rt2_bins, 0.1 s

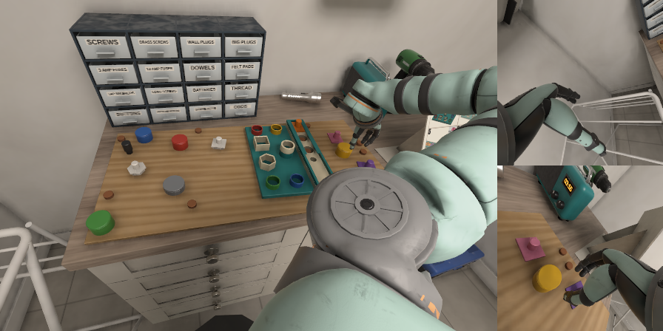R 132 -699 77, 1 -1 -100, -43 -90 0, 39, tips 13 13 105, 20 65 105, 6 64 105. L 480 201 369, 0 0 -100, -100 0 0, 81, tips 13 10 103, 18 -89 104, 3 -90 105. Base. Head -52 42. Camera 93 -67 491, 39 -58 -71, -78 -62 7

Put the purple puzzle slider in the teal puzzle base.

0 116 127 123 129 129 131 133 128 128 128 128 128 128 128 128 128 128 128 128 128 128 128 0 128 128 128 128 128 128 128 128 128 128 128 128 128 128
